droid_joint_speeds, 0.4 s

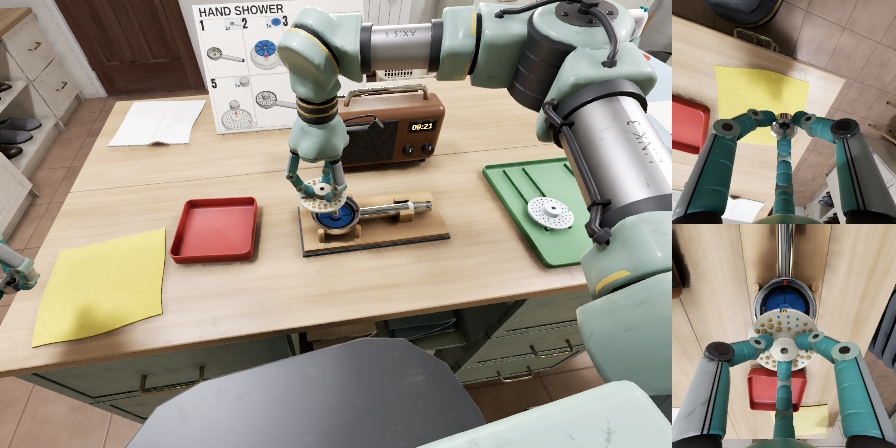R joints 100 25 -100 92 -112 101 70, 523 -105 119, 0 0 -100, -81 59 0, 28, tips 0 -22 146, 20 11 146, -18 11 146. L joints 89 65 -78 112 -130 124 136, 435 353 140, 0 0 -100, -67 74 0, 24, tips 0 20 147, 17 -10 146, -17 -10 146. Torso joints 362. Base. Head -15 50. Camera 101 -19 532, 62 -17 -77, -26 -97 0

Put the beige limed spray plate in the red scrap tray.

[-0.03, -0.30, 0.03, -0.24, 0.01, 0.01, 0.05, 0.91, 0.000, 0.000, 0.000, 0.000, 0.000, 0.000, 0.000, 0.000, 0.000, 0.00, 0.00, 0.00, 0.00, 0.00, 0.00, 0.00, 0.94, 0.000, 0.000, 0.000, -0.002, -0.001, -0.001, -0.003, 0.003, 0.000, 0.000, 0.000, 0.000, 0.000, 0.00, 0.00]
